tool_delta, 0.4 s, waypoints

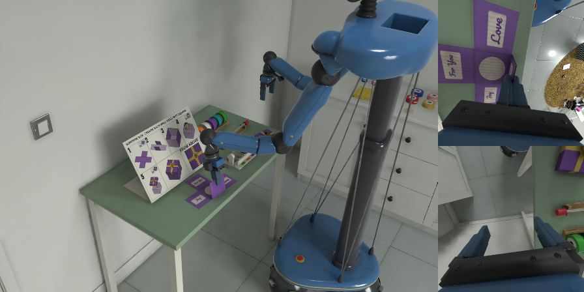R 286 1213 2257, 0 100 0, -56 0 -83, 94. L 4 1285 1561, 18 97 -17, 72 -25 -65, 5. Base. Camera 1356, 1 57 82, 100 -1 0

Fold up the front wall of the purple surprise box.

R500500500 L500494502487500500495 B500500500
